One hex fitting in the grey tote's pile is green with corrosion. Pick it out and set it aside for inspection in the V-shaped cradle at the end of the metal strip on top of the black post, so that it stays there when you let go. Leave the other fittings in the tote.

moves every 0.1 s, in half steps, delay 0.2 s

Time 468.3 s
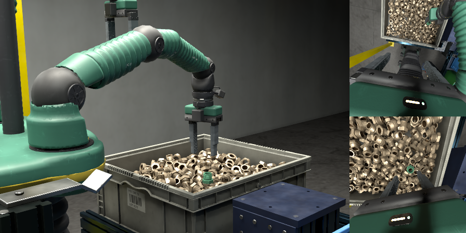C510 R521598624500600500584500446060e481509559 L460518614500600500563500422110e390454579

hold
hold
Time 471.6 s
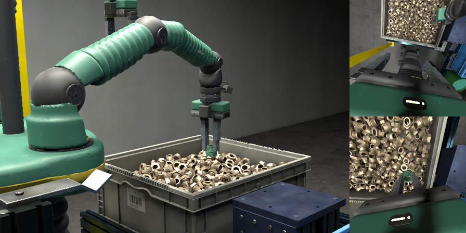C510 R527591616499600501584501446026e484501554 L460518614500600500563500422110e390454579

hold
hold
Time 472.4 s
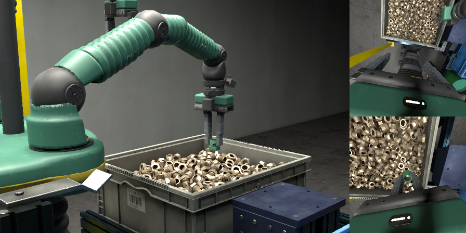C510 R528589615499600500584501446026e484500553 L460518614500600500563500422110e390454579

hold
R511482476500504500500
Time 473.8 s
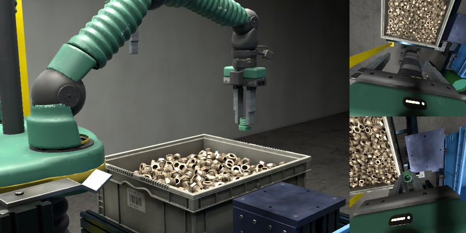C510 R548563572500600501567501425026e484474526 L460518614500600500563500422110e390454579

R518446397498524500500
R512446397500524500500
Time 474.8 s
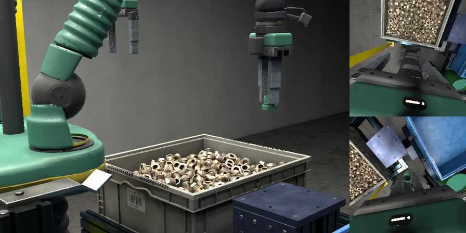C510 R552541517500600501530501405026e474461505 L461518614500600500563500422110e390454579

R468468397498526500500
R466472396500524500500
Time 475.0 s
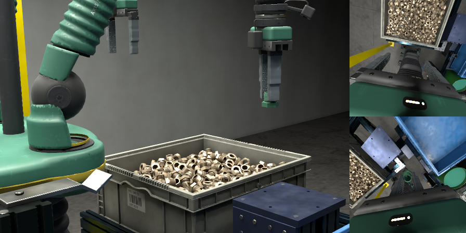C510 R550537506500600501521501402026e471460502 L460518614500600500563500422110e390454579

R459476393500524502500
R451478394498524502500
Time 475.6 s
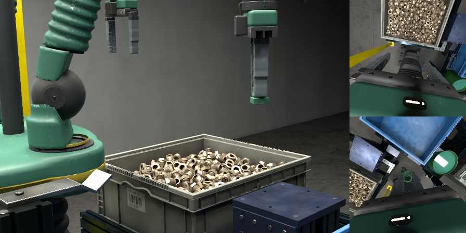C510 R537531473501600501493501400026e460456494 L461518614500600500563500422110e390454579

R424494416498522500500
R418496420498522502500
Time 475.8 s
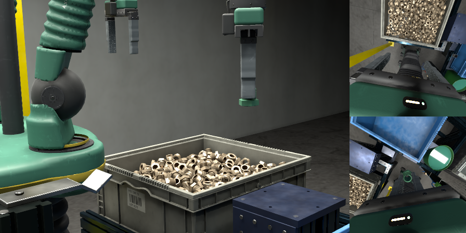C510 R530531464501600501485501401026e456455493 L460518614500600500563500422110e390454579

R413496423500522502500
R408496430500520500500
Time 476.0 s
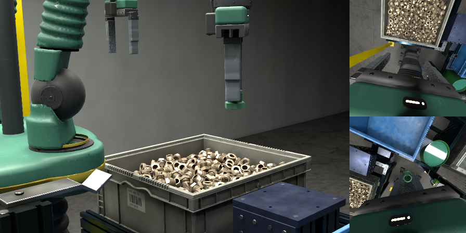C510 R522531455501600501477501403026e452454492 L460518614500600500563500422110e390454579

R405496436498520500500
R403496441498518502500
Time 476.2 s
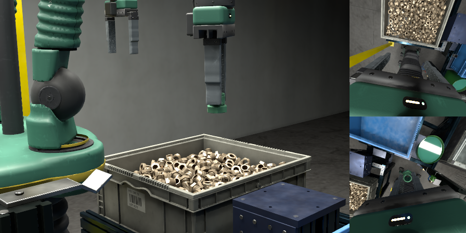C510 R513531447501600501469502405026e448454491 L461518614500600500563500422110e391454579

R404496445500518502500
R400494449500516502500
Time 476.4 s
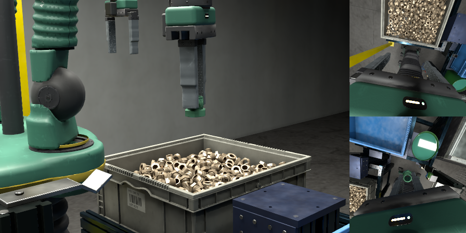C510 R504531440501600501463501407026e443453491 L460518614500600500563500422110e391454579

R398494451498516500500
R397494457498514500500
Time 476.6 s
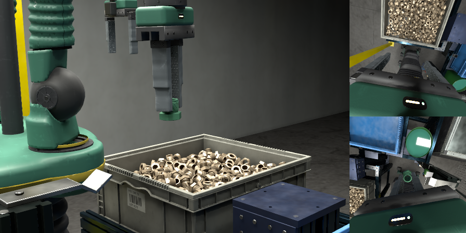C510 R494531435501600501457501410026e439453491 L460518614500600500563500422110e391454579

R398494465500512502500
R416496473500510502500
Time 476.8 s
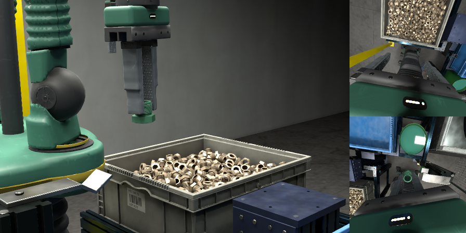C510 R484530430501600501452501412026e435453492 L461518614500600500563500422110e391454579

R439496480
R468496490
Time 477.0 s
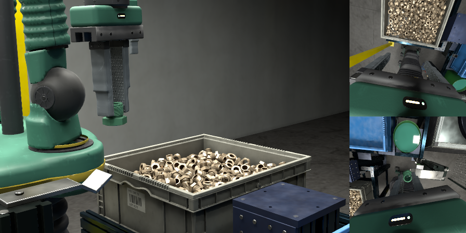C510 R473530426501600501449501414026e432454493 L460518614500600500563500422110e391454579

R488496498500502500500
hold
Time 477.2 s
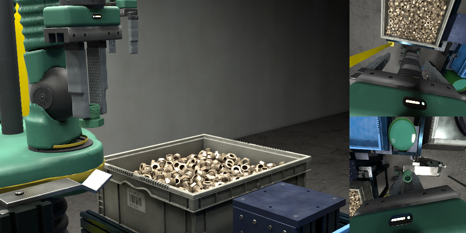C510 R468530424501600501447501415026e431454493 L460518614500600500563500422110e391454579

hold
hold
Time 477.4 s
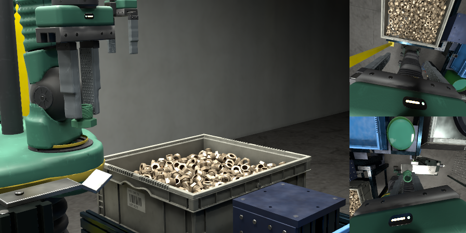C510 R467530424501600501447501416026e431454493 L460518614500600500563500422110e391454579

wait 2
R498498502
hold
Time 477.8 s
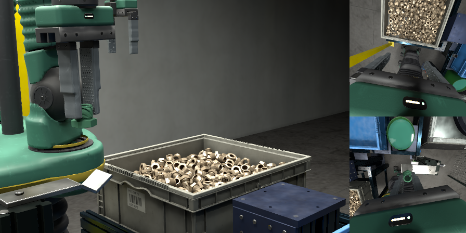C510 R468530424501600501446501416026e431454493 L460518614500600500563500422110e391454579

hold
R498496502
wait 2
R497520505
R497544506
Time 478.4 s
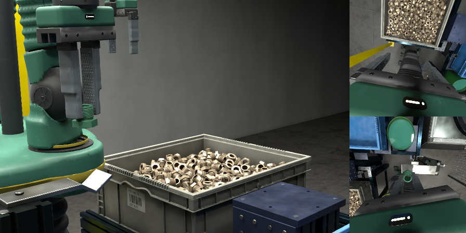C510 R468530424501600501446501416026e431454493 L460518614500600500563500422110e391454579

R499564506
R498570502498500500500
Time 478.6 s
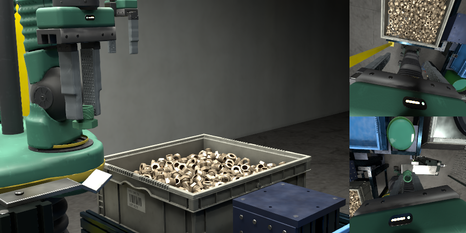C510 R468534425501600501447501416026e432454493 L460518614500600500563500422110e391454579

R498562500
R496546501
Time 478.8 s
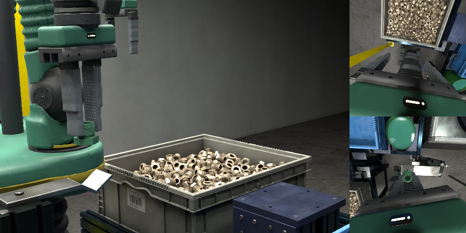C510 R468541425501600501446501416026e434454492 L460518614500600500563500422110e391454579

R496528503
R496518503
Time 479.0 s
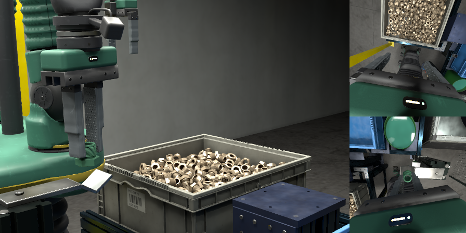C510 R468548425500600501447501415026e436453491 L460518614500600500563500422110e391454579

R496510501
R496506503
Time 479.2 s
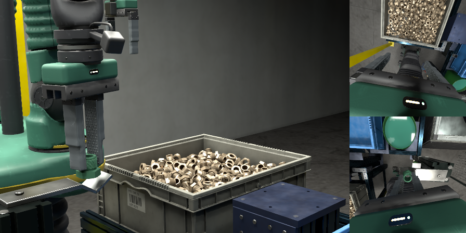C510 R468551425500600501447501416026e436453491 L460518614500600500563500422110e391454579

R498504502
hold
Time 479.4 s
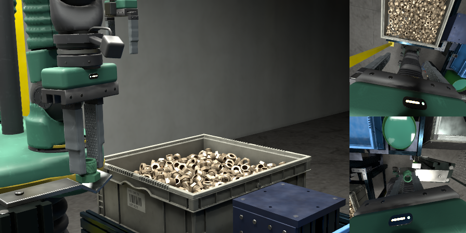C510 R468551425501600500446501416026e437453491 L460518614500600500563500422110e391454579

hold
R498504502502498500522
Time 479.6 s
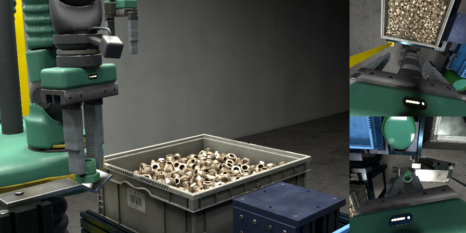C510 R468551425501600500446500416026e437453491 L460518614500600500563500422110e391454579

hold
R498504502500500500500
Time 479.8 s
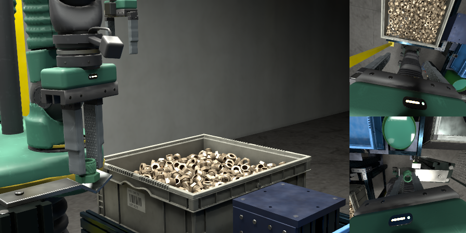C510 R467551425501600500447501415028e437453491 L460518614500600500563500422110e391454579

hold
hold
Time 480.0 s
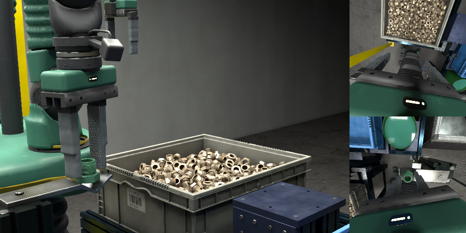C510 R468552425501600501447501415048e437453490 L460518614500600500563500422110e391454579

hold
R498486500
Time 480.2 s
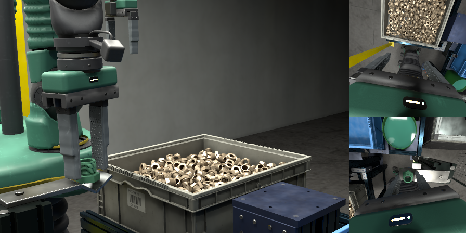C510 R468552425501600500447501415048e437453491 L460518614500600500563500422110e391454579

R496470501
R496448501500500500527
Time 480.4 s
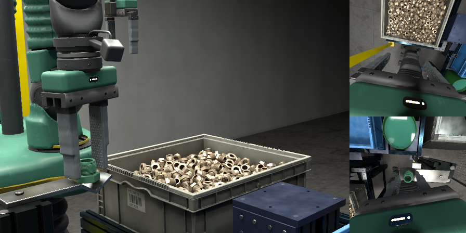C510 R468551425501600500447501415048e436453491 L460518614500600500563500422110e391454579

R496426499
R498414500500500500540
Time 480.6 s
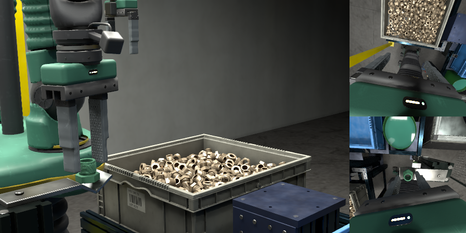C510 R467547425501600500447501415056e434454492 L461518614500600500563500422110e391454579

R496414501500500500533
R496422503502500500525
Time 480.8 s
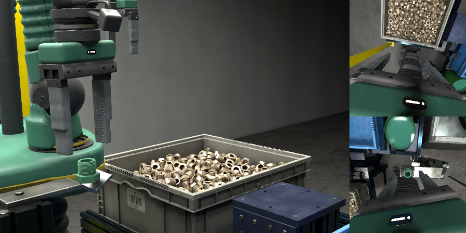C510 R467538425501600500447500415085e431454493 L460518614500600500563500422110e391454579

R496436503
R498456500
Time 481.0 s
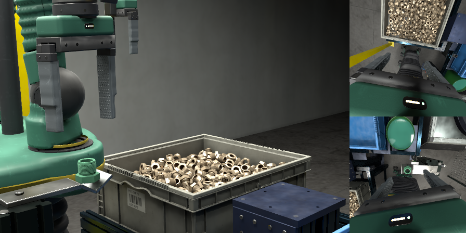C510 R467530425501600500447501415110e429454494 L460518614500600500563500422110e391454579

hold
R498494500
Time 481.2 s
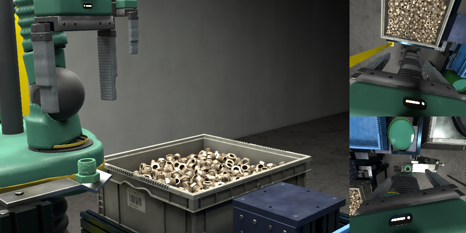C510 R467525425501600500447501415110e429454494 L460518614500600500563500422110e391454579

hold
hold
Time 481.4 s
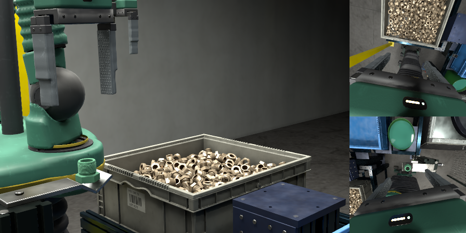C510 R467524425501600501447501415110e429454493 L460518614500600500563500422110e391454579

hold
hold
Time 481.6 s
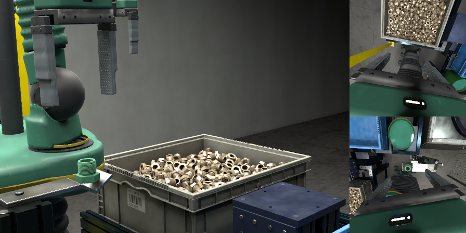C510 R467524425501600501447501415110e429454493 L460518614500600500563500422110e391454579

hold
hold
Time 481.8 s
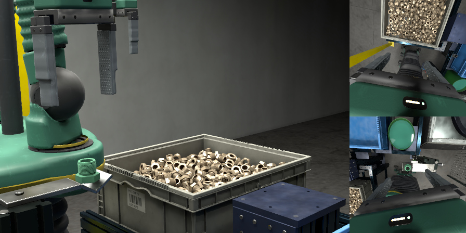C510 R467524425501600501447501415110e429454493 L460518614500600500563500422110e391454579

hold
hold
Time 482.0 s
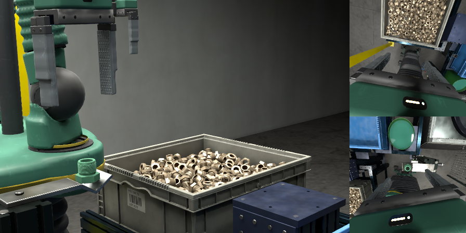C510 R467524425501600501447501415110e429454493 L460518614500600500563500422110e391454579

hold
hold
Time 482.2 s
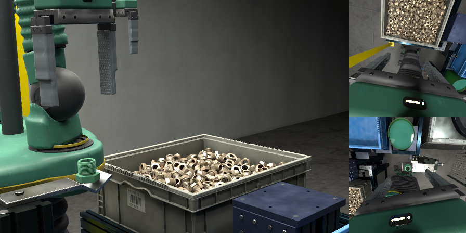C510 R467524425501600501447501415110e429454493 L460518614500600500563500422110e391454579

done
